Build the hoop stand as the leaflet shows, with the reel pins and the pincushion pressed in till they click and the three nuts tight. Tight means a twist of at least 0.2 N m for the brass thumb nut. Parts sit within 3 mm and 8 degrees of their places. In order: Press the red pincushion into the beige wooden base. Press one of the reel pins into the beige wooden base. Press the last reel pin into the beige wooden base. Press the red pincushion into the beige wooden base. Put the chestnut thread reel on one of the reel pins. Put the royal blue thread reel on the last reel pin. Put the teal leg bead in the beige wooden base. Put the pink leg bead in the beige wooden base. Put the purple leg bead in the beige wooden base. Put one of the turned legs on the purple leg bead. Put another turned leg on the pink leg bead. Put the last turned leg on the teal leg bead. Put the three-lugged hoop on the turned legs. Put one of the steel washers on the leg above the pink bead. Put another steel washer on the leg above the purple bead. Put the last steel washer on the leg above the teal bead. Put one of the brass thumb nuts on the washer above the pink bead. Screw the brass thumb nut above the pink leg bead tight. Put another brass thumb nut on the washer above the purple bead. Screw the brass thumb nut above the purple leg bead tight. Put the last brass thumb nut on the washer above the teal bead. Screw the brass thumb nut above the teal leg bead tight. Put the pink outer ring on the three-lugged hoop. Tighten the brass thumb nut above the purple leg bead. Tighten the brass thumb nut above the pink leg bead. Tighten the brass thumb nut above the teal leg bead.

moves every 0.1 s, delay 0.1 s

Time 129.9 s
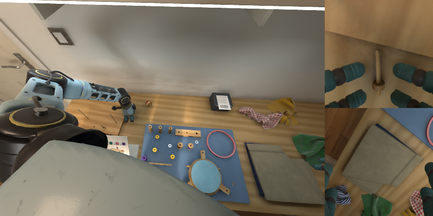C557 R635603250500600500449500586112t519434631i519566631m481566631r481434631e614546175 L448681351501600500495500600028t519522609i519478609m481478609r481522609e409569315 E529557

L500507500
L500510500
L499511500
L498511499
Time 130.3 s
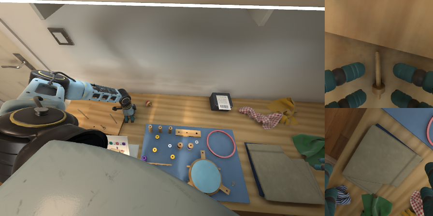C557 R635603250500600500449500586112t519434631i519566631m481566631r481434631e614546175 L448683351501600500495500600028t519522609i519478609m481478609r481522609e410570315 E529557

L498510498
hold
L500502499
hold
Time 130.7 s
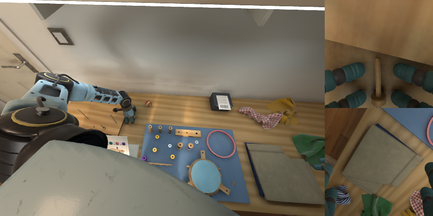C557 R635603250500600500449500586112t519434631i519566631m481566631r481434631e614546175 L447686351501600500495500600028t519522609i519478609m481478609r481522609e412572315 E529557

hold
Lt500495500i500505500m500505500r500495500
hold
Lt500495500i500505500m500505500r500495500
Lt500495500i500505500m500505500r500495500
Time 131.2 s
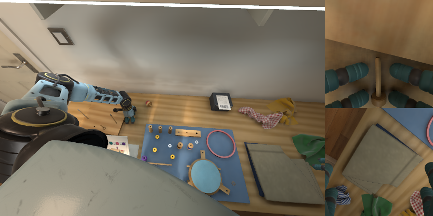C557 R635603250500600500449500586112t519434631i519566631m481566631r481434631e614546176 L447686351501600500495500600019t519518609i519482609m481482609r481518609e412572316 E529557

Lt500495500i500505500m500505500r500495500
Lt500495500i500505500m500505500r500495500
Lt500495500i500505500m500499500r500501500
Lt500495500i500505500m500499500r500501500
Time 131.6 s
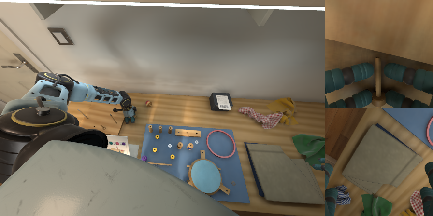C557 R635603250500600500449500586112t519434631i519566631m481566631r481434631e614546176 L447686351501600500495500600008t519512609i519488609m481485609r481515609e412572316 E529557

Lt500495501i500505501
Lt500495500i500505500
Lt500500499i500501499m500502499r500498499
L499499499i500501498m500503498
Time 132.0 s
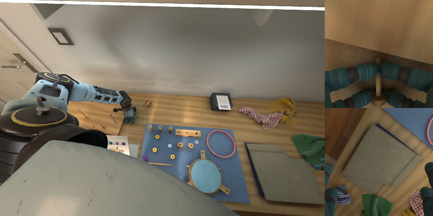C557 R635603250500600500449500586112t519434631i519566631m481566631r481434631e614546176 L447686351501600500495500600000t519507610i519492610m481484609r481516609e412572316 E529557

L500498500r500497499
L500496500m500502499r500498499
L500496500
L500495500
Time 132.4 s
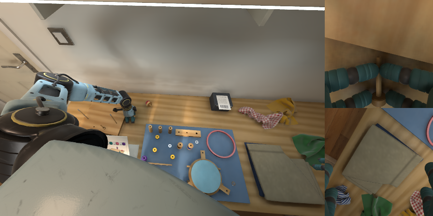C557 R635603250500600500449500586112t519434631i519566631m481566631r481434631e614546175 L448685351501600500495500600000t519508608i519492608m481485609r481515609e412572315 E529557

L500495500
L499495500
L498496499
L499497499
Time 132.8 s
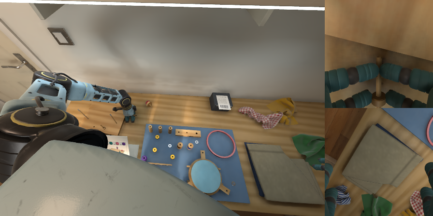C557 R635603250500600500449500586112t519434631i519566631m481566631r481434631e614546175 L448684351501600500495500600000t519508608i519492608m481485609r481515609e411571315 E529557

hold
L500499499
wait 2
L500498499
L500497499
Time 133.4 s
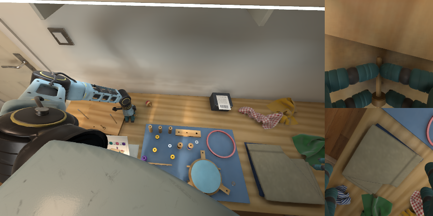C557 R635603250500600500449500586112t519434631i519566631m481566631r481434631e614546175 L448683351501600500495500600000t519508608i519492608m481485609r481515609e410571315 E529557

L500494499
L500491499
L500489499
L500487499
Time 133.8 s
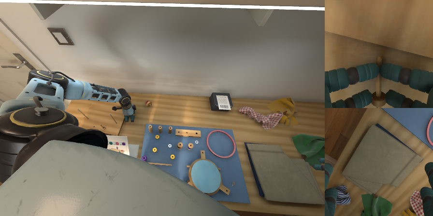C557 R635603250500600500449500586112t519434631i519566631m481566631r481434631e614546175 L448681351501600500495500600000t519508608i519492608m481485609r481515609e410570315 E529557

L500485500500501501500
L500484501500501503500
L500485502500502506500
L499486503500503509500e505495506
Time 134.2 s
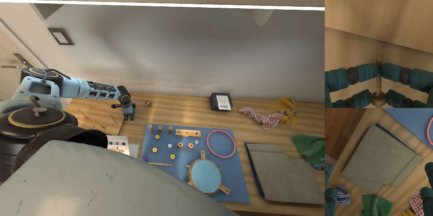C557 R635603250500600500449500586112t519434631i519566631m481566631r481434631e614546175 L448676351499600500496500600000t519508608i519492608m481485609r481515609e408567315 E529557

L499488505500504511500
L500489506500505514500
L500490506501506515500
L498490506501506516500
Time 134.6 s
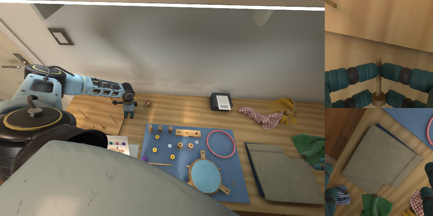C557 R635603250500600500449500586112t519434631i519566631m481566631r481434631e614546175 L447672353484599501501499600000t519508608i519492608m481485609r481515609e410566317 E529557

L497489506501506517500
L497489507501506517500
L498488507501506517500
L498489507501506516500
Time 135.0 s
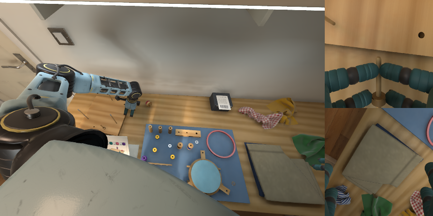C557 R635603250500600500449500586112t519434631i519566631m481566631r481434631e614546175 L446668356465594504509499600000t519508608i519492608m481485609r481515609e415567320 E529557

L498490507502506516500
L497492507502507515500
L496494507503508514500
L495496507504508513500
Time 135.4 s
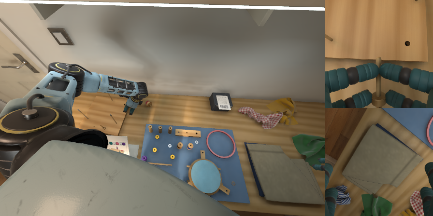C557 R635603250500600500449500586112t519434631i519566631m481566631r481434631e614546175 L445664359448585509517500599000t519508608i519492608m481485609r481515609e421569323 E529557

L497498505503506509500
hold
L499499500
hold
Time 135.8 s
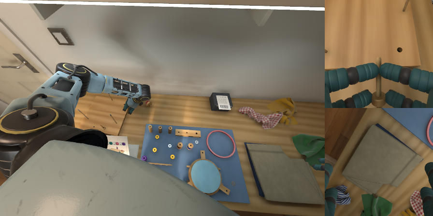C557 R635603250500600500449500586112t519434631i519566631m481566631r481434631e614546175 L444663361441579515524499597000t519508608i519492608m481485609r481515609e425570324 E529557

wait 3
L499500500
L498500500
hold
hold
L499500499
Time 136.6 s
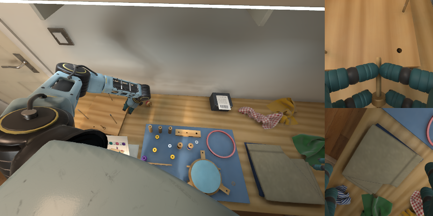C557 R635603250500600500449500586112t519434631i519566631m481566631r481434631e614546175 L444663361441579515524499597000t519508608i519492608m481485609r481515609e425570324 E529557

hold
hold
L497500503503505503500
L494500506505509507500
L493500508506512509500
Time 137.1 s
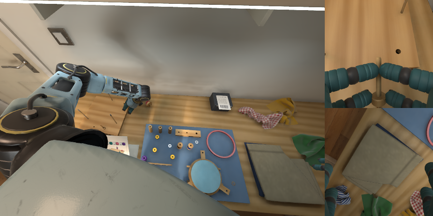C557 R635603250500600500449500586112t519434631i519566631m481566631r481434631e614546175 L443664362440577519527498596000t519508608i519492608m481485609r481515609e425570324 E529557

L492500508507512509500
L493501508507513509500
L492502508507513510500
L492502508507513510500e508504502
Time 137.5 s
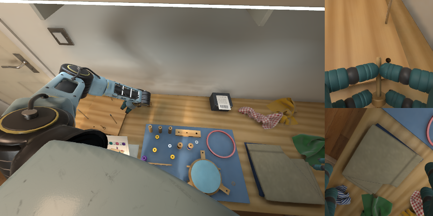C557 R635603250500600500449500586112t519434631i519566631m481566631r481434631e614546175 L440664365435568534542494591000t519508608i519492608m481485609r481515609e426572324 E529557

L491502508507512510500
L491501509507512509500
L491501510507512510500
L492501510507513510500
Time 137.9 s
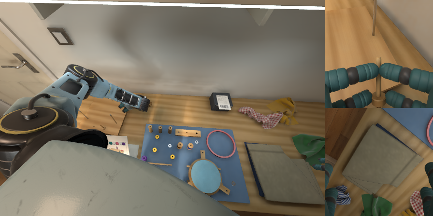C557 R635603250500600500449500586112t519434631i519566631m481566631r481434631e614546175 L437664369434556550556492583000t519508608i519492608m481485609r481515609e428573324 E529557

L492502509507513510500
L491502508507513510500
L491502508507513510500
L491502508507512510500
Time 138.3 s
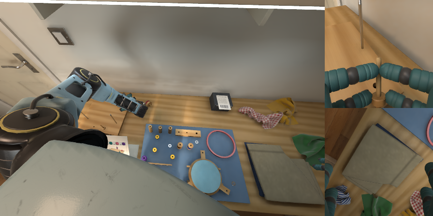C557 R635603250500600500449500586112t519434631i519566631m481566631r481434631e614546175 L435664373437543564569494572000t519508608i519492608m481485609r481515609e430575323 E529557

L491501508507512510500e500512493
L491501508506512509500e499512492
L490501508506512509500e498512492
L491501507506510508500e499511492
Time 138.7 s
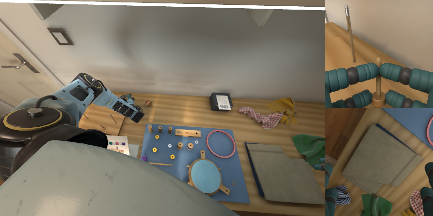C557 R635603250500600500449500586112t519434631i519566631m481566631r481434631e614546175 L432665377443530576580498560000t519508608i519492608m481485609r481515609e431580321 E529557

L493501505505509507500e499511493
L495501503503506505500e499507495
L497500502502504503500
L498500501
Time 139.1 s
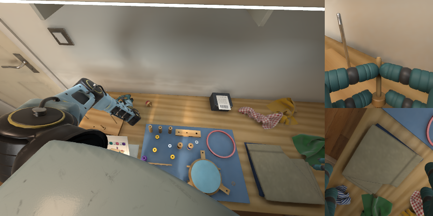C557 R635603250500600500449500586112t519434631i519566631m481566631r481434631e614546175 L430665379449521583585501552000t519508608i519492608m481485609r481515609e430583319 E529557

L499499500501501501500
hold
hold
hold
L498503501
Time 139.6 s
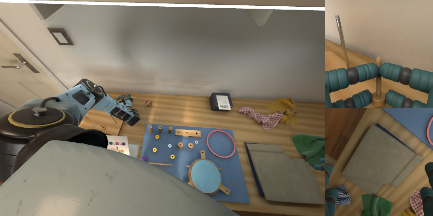C557 R635603250500600500449500586112t519434631i519566631m481566631r481434631e614546175 L430665379450520584586502551000t519508608i519492608m481485609r481515609e430584319 E529557

L497507502
L497510502
L498511501
L499509500
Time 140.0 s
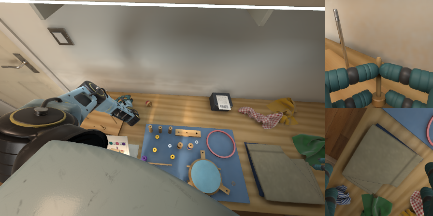C557 R635603250500600500449500586112t519434631i519566631m481566631r481434631e614546175 L429667380449519584586502551000t519508608i519492608m481485609r481515609e432585318 E529557

L500509499
L499507499
L499505500
hold
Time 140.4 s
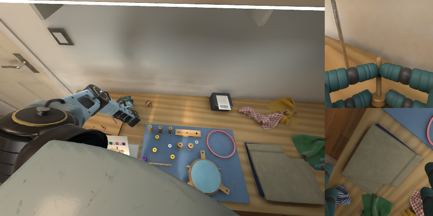C557 R635603250500600500449500586112t519434631i519566631m481566631r481434631e614546175 L429670380449519584586502551000t519508608i519492608m481485609r481515609e434588316 E529557

L499501499
hold
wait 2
L500501499
L500503499
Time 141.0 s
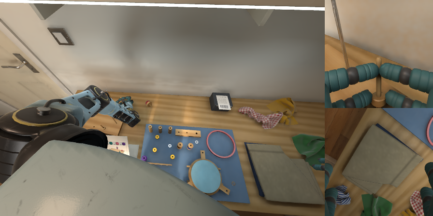C557 R635603250500600500449500586112t519434631i519566631m481566631r481434631e614546175 L429671380450520584586502551000t519508608i519492608m481485609r481515609e435589316 E529557

L500504499
L500505499
L500505499
L500504499
